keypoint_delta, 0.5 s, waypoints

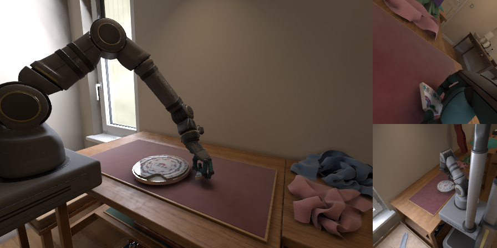R 54 288 515, 0 100 0, 53 0 -85, 17, tips 14 18 90, 14 59 91, 5 37 60. Base. Camera 1096, 0 22 98, 100 -1 0

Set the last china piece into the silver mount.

R500492500508500487492500513t500506498i501494498m500500495 B500500500
